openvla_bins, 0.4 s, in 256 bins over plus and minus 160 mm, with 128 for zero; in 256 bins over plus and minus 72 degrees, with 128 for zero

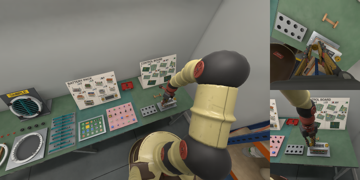R 267 107 907, 0 55 83, 64 -64 43, 23. Base. Camera 932, 0 -56 -83

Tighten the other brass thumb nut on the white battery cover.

128 127 128 128 167 186 25 128 128 128
